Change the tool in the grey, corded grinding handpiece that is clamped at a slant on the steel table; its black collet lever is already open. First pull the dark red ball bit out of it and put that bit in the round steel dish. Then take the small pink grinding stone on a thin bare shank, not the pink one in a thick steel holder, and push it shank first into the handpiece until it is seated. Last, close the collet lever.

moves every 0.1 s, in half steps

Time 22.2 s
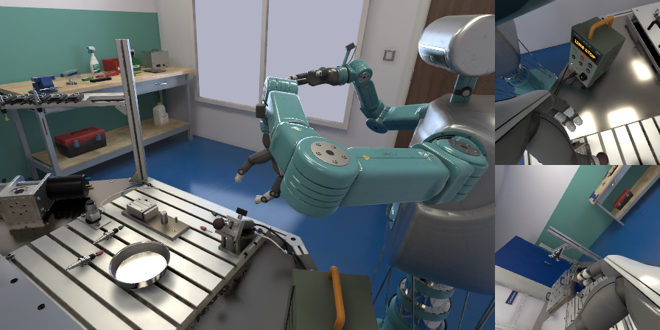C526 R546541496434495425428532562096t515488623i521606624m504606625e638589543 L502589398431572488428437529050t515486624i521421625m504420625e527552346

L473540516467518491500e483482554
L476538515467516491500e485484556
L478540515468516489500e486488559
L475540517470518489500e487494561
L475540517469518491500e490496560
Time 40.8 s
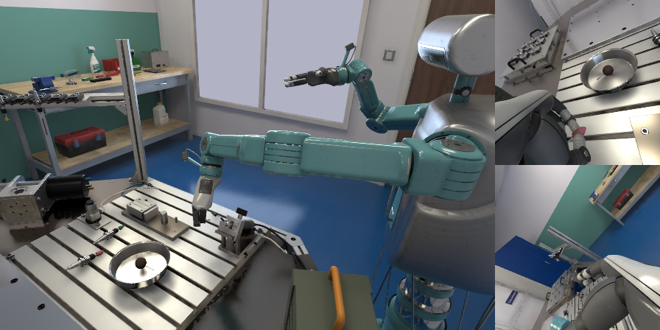C526 R546541496434495425428532562096t515488623i521606624m504606625e638589543 L468631423487598518502482598000t518462605i518441607m506456564e521561388

L499466442514462503500
L499466442514464503500
L500468445513464505500
L503470448513464505500
L508476454514464503500
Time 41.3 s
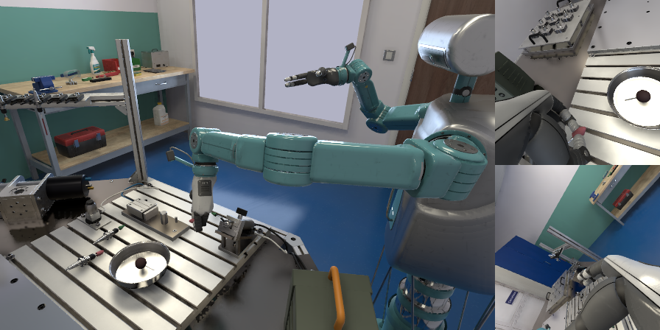C526 R546541496434495425428532562096t515488623i521606624m504606625e638589543 L468622409476594524470470591000t518462605i518441607m506456563e520556370

L510482459513464505500
L516488465513464505500
L521492469513464505500
L524496474513464505500
L526500479515464505500
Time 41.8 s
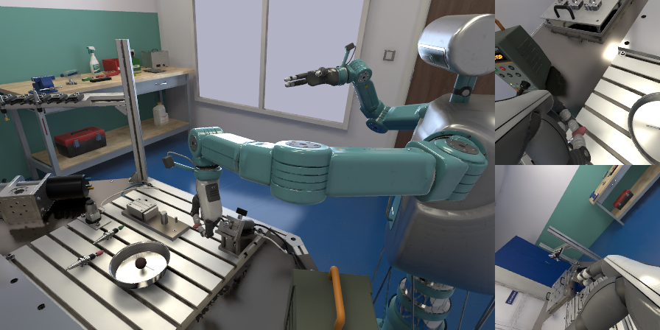C526 R546541496434495425428532562096t515488623i521606624m504606625e638589543 L472619400463589525445457572000t518462605i518441607m506456563e523555356

L529502483516464503500
L532504486514464503500
L534508493511466504500
L532510499511472504500
L523510506508484501500
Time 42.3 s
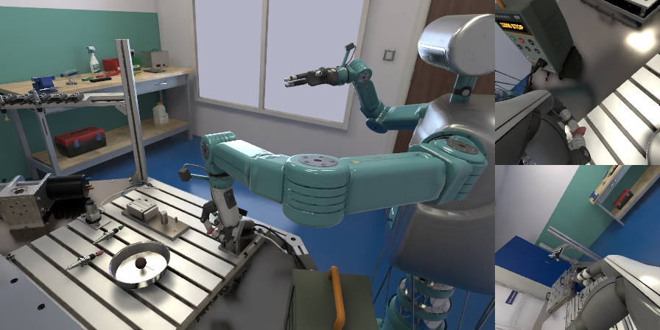C526 R546541496434495425428532562096t515488623i521606624m504606625e638589543 L480620397452584523429447546000t518462605i518441607m506456563e527557344

L513508511
L505504510
L502502505500500500500
hold
hold
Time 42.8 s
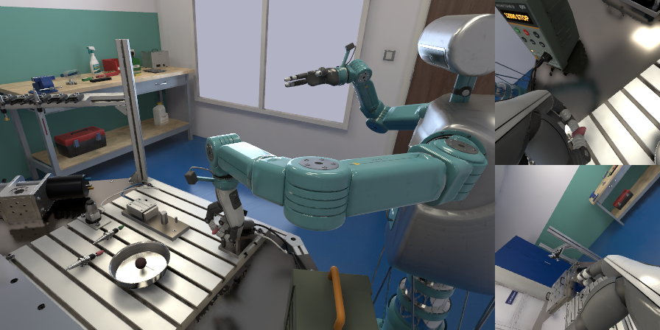C526 R546541496434495425428532562096t515488623i521606624m504606625e638589543 L482621399451584523427446543000t518462605i518441607m506456563e527557344

hold
L497502501497498501500
L497502501497496501500
L499502502497496501500
L501502503
L503502503
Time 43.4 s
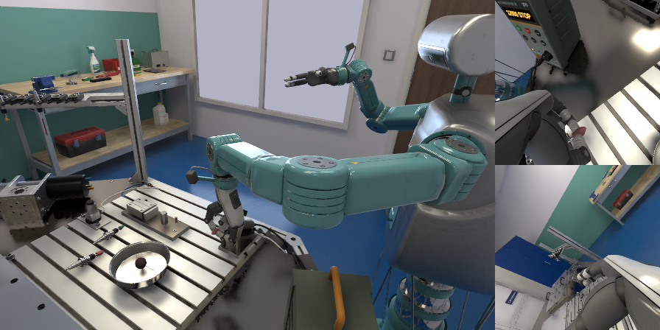C526 R546541496434495425428532562096t515488623i521606624m504606625e638589543 L481621399450584520427446542000t518462605i518441607m506456563e526557345

hold
L501500503
hold
L501500504
L502500505t501493498i502508496m500499499
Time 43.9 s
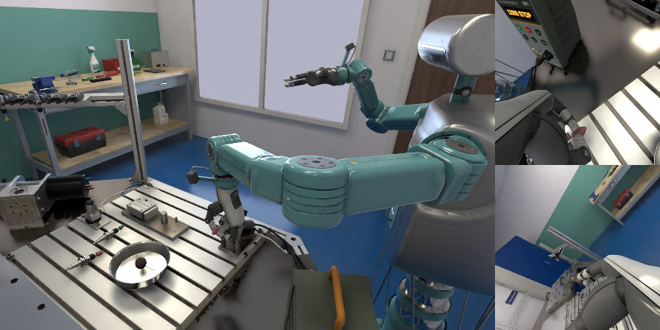C526 R546541496434495425428532562096t515488623i521606624m504606625e638589543 L481621399450584520427446542000t518463605i518442607m506456563e526557346

hold
L501498503
L501498503
hold
L503500503
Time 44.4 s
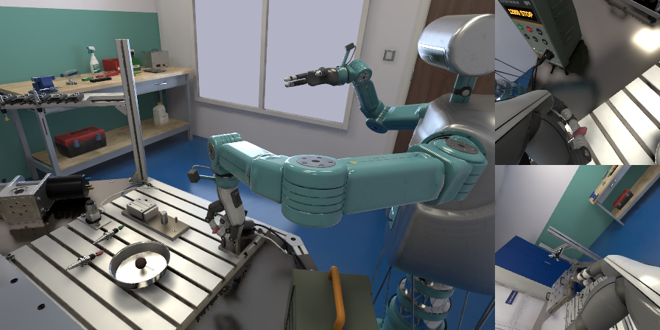C526 R546541496434495425428532562096t515488623i521606624m504606625e638589543 L482621400450584520427446542000t518463606i519442607m506455562e526557346

L502498505
hold
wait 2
L500500500
hold
hold
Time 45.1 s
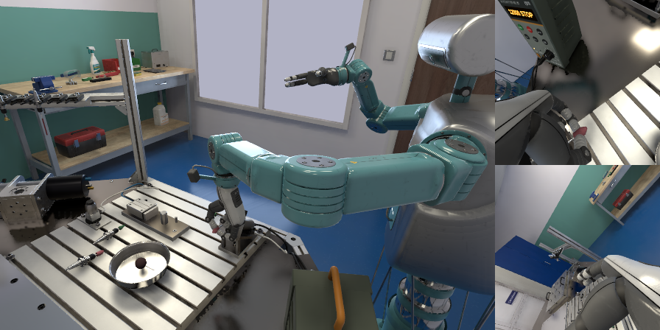C526 R546541496434495425428532562096t515488623i521606624m504606625e638589543 L482621400450584520427446542000t518463606i520442607m506455562e526557346

hold
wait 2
L501500503490500505500
L502498505479500512500
L502494507471502515500
L502492507469504517500t500492496
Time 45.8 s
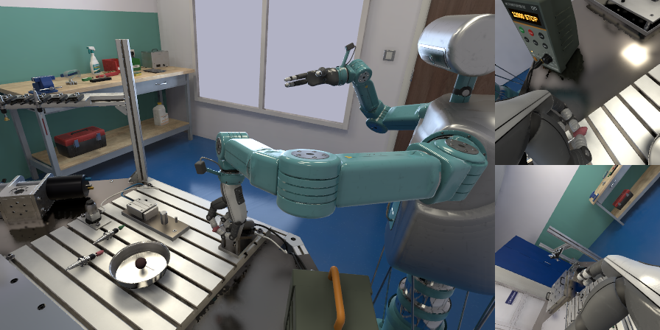C526 R546541496434495425428532562096t515488623i521606624m504606625e638589543 L482620400443582508432448551000t519463607i520442607m506455562e524556350

L502492507466504518500
L504492508466504520500
L504492508466504520500
L504494508468504519500
L502496505479502512500
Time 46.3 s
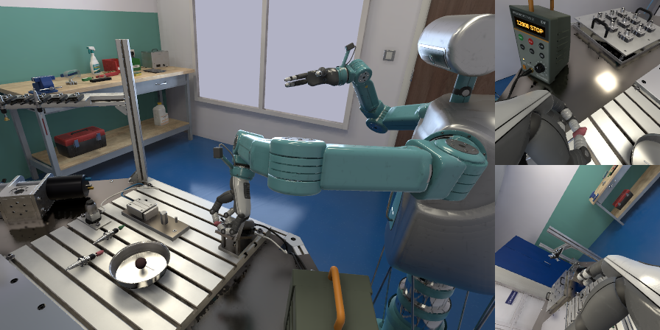C526 R546541496434495425428532562096t515488623i521606624m504606625e638589543 L482618401431571488442455568000t518463606i519442607m506455562e521555362

hold
hold
hold
Lt502491495i501509495
L501502503t502489494i501510494
L502506505i501511494
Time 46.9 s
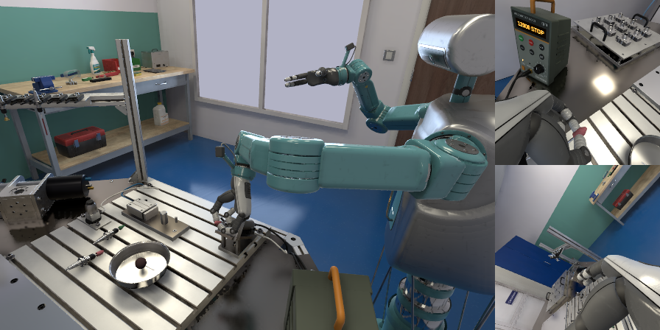C526 R546541496434495425428532562096t515488623i521606624m504606625e638589543 L482618401430570487442455569000t518463606i519442607m506455562e521555364

L504506508
L504504508
L504504508
L504504508
L504502508
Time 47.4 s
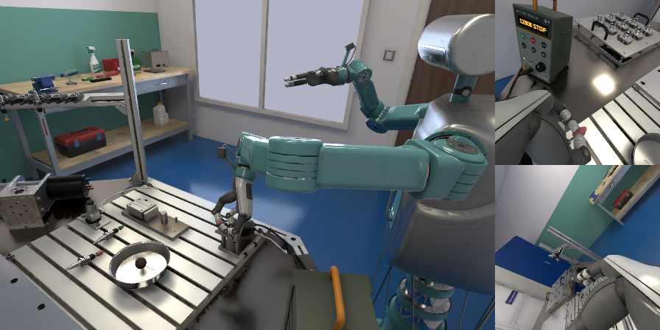C526 R546541496434495425428532562096t515488623i521606624m504606625e638589543 L483619403430570487442455568000t518462606i518442607m506455562e521556365

L504502508
L504504508
L504504508
L499498502
hold
hold
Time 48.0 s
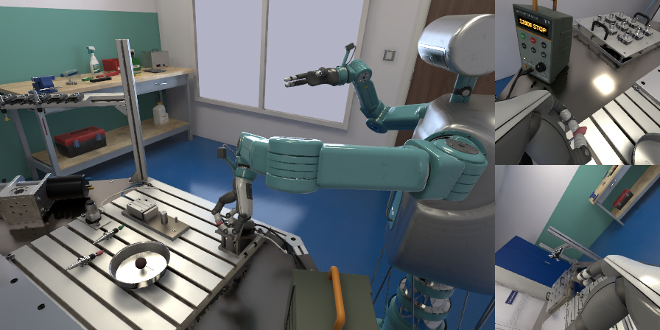C526 R546541496434495425428532562096t515488623i521606624m504606625e638589543 L483619403430570487442455569000t519462606i518442607m506455562e521556365

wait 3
L499498502
L497496501
hold
hold
L498496499500500500500
L496494499
hold
hold
L499496502t500495498i501506497
L501498503t501500500i500501500
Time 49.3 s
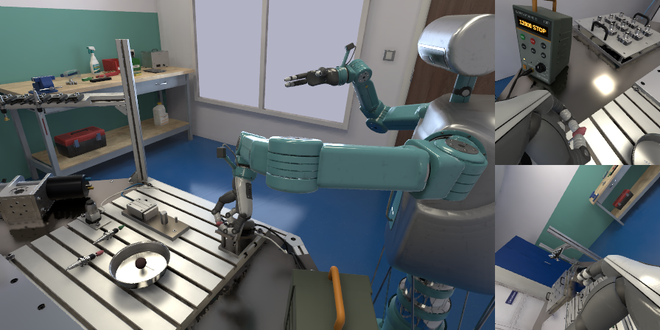C526 R546541496434495425428532562096t515488623i521606624m504606625e638588543 L483619403430571487442456569000t518462606i518441608m506455562e521555365

L501496503t500501500i500499500
L501496503t500502500i500499500
L501496503t500502499i500498499
L503496503t500503500i500498499
L509490503t500509501i499492499m500501504
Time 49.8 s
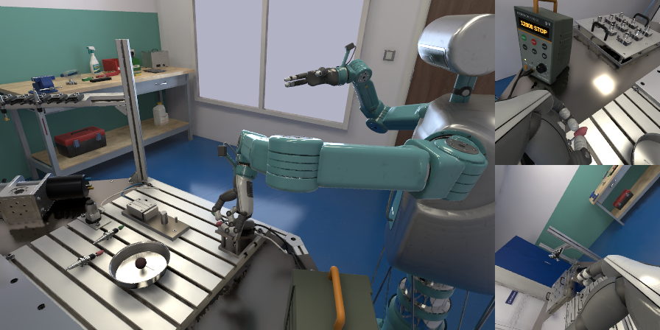C526 R546541496434495425428532562096t515488623i521606624m504606625e638589543 L484618403430570487442455569004t518465606i518437608m506455562e521555365

L516484503501500498500t499515501i498486499m500502507
L518484504500502489500t497517501i498483501m500501508e502482501
L513486505498506480500t496517507i498487506m500501507e502476507
L506492508497508471500t497511506i499493506m500500505e501480515
L499498508497508465500i499496506
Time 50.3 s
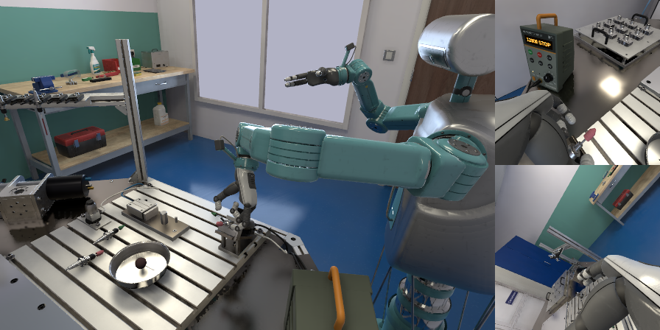C526 R546541496434495425428532562096t515488623i521606624m504606625e638588543 L487615405442581489439466572035t514487613i515418613m506457573e521551366

L495502509496508463500t499503502m500500502
L495502509495510465500t500502501i500499501e498496531
L495502509497510465500t501501501e499494534
L495504507499510466500e498504531
L495514502498508474500e498514525
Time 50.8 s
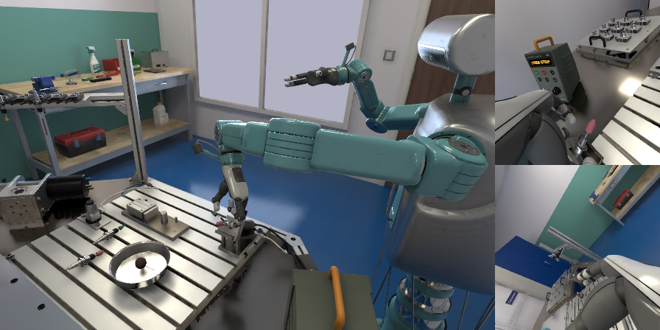C526 R546541496434495425428532562096t515488623i521606624m504606625e638588543 L487616407470595491438488577038t515489614i515417615m506457574e521551374

L494526498497504484500e498520518
L495528496498502493500e499514510
L496524494
L498514495
L499506497
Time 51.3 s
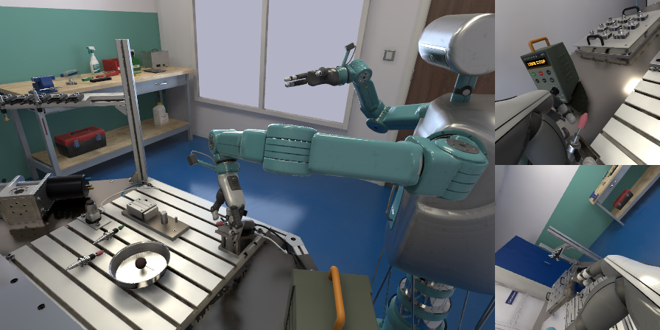C526 R546541496434495425428532562096t515488623i521606624m504606625e639588543 L486622406474596490439492578038t515489614i515417615m506457574e520554376

hold
hold
L508502496
L515506495
L517504495
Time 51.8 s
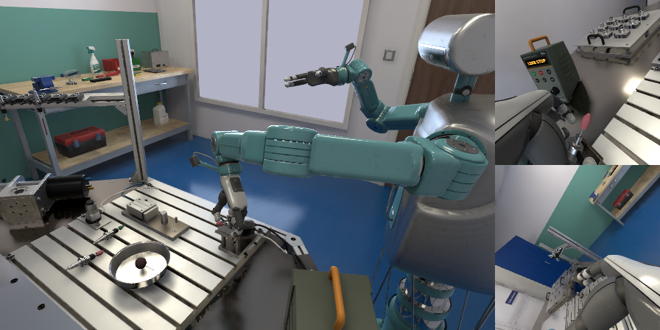C526 R546541496434495425428532562096t515488623i521606624m504606625e639588543 L488623405474596490439491579038t515490614i515417615m506457574e520554375

L514498496
L513492498
L515490501
L512490502
L511492500
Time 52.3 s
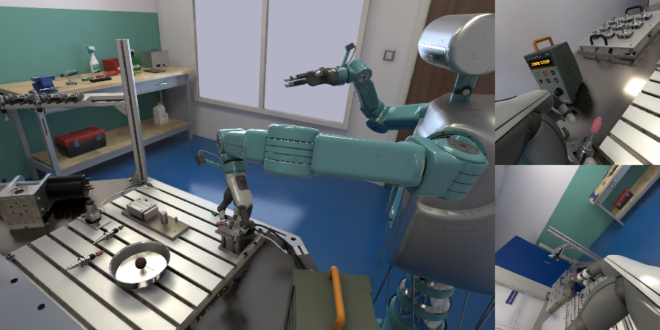C526 R546541496434495425428532562096t515488623i521606624m504606625e639588543 L491621405474596490439492578038t515490614i515417615m506457574e521553373

L511492500t500499499
L511492500
L509492499
L510494497t499499500
L510496497
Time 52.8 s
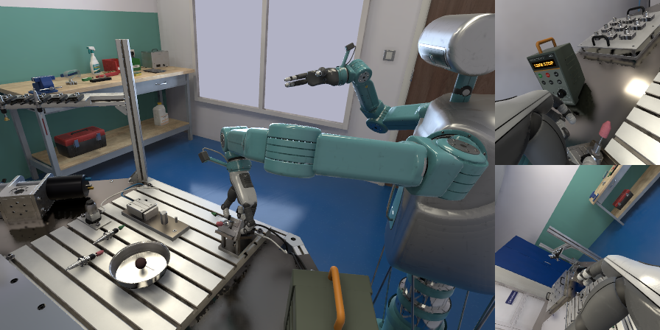C526 R546541496434495425428532562096t515488623i521606624m504606625e639588543 L494619405474596490439491578038t515490614i515417615m506457574e521552371

L510498497
hold
Lt499499500
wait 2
L499498502t498498499
L496494505t498497499e502488507
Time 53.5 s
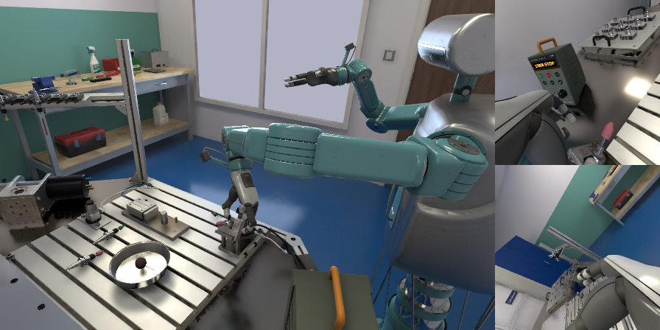C526 R545541496434495425428532562096t515488623i521606624m504606625e639588543 L495619405474596490438492578039t516491614i515417615m506457574e521552370

L497472509e505470510
L500446511e506464506
Re502500501 L507424509e511450504
L511416504t501501500e515442501
L510422501
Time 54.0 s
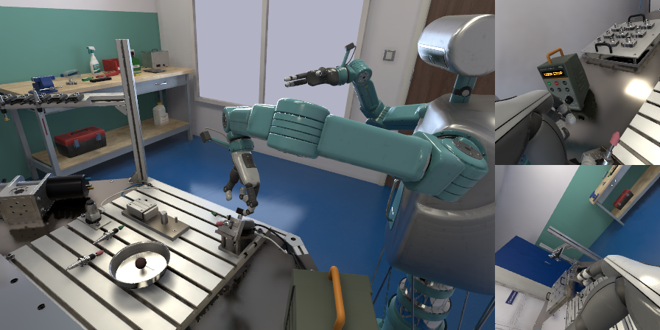C526 R546541496434495425428532562096t515488623i521606624m504606625e638588543 L495604407474596490439491578037t514488614i515417615m506457574e523541372

L508440501
L504468499
L500488500
hold
hold
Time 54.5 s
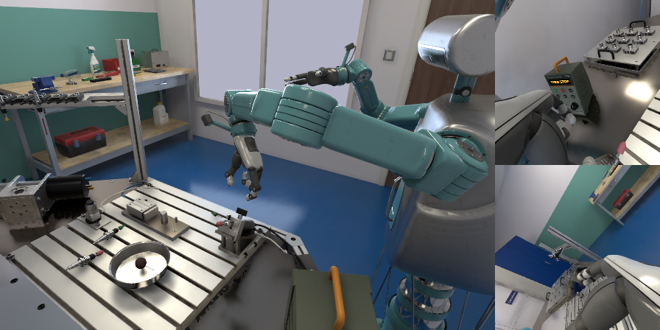C526 R546541496434495425428532562096t515488623i521606624m504606625e638588543 L496596407474596490439492578038t515489614i515417615m506457574e524537371

hold
hold
hold
hold
hold
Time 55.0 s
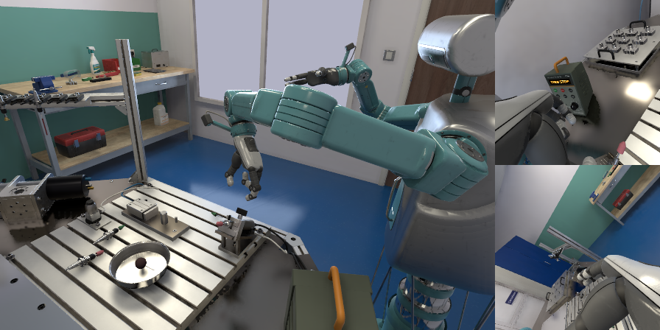C526 R546541496434495425428532562096t515488623i521606624m504606625e638588543 L496596407474596490439492578038t515489614i515417615m506457574e524537371

hold
hold
hold
hold
hold
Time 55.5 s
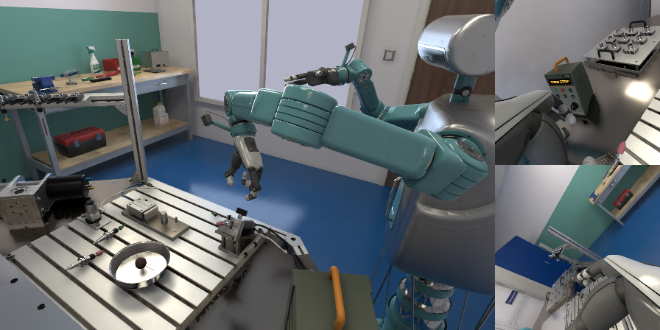C526 R546541496434495425428532562096t515488623i521606624m504606625e638588543 L496596407474596490439492578038t515489614i515417615m506457574e524537371

done
